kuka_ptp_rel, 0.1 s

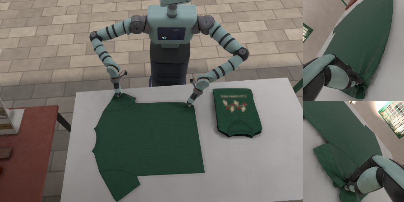R joints 19 80 -24 118 67 -59 55, 466 -354 41, 0 0 -100, 99 14 0, 0, tips 12 29 105, 18 40 105, 4 42 105. L joints 74 61 -79 107 67 -50 56, 529 139 40, 0 0 -100, -83 56 0, 0, tips 11 -40 103, 17 -36 103, 2 -45 107. Torso joints 215. Base. Camera 1216 -46 1284, -49 -6 -87, -5 100 -4

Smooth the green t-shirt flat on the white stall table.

R: PTP_REL {A1 -0.09, A2 0.07, A3 0.05, A4 0.09, A5 -0.04, A6 0.05, A7 0.05}
L: PTP_REL {A1 -0.01, A2 0.05, A3 0.02, A4 0.11, A5 -0.06, A6 -0.05, A7 0.10}
SET_base({forward -1.2, left 0.0, turn_left 0.00})
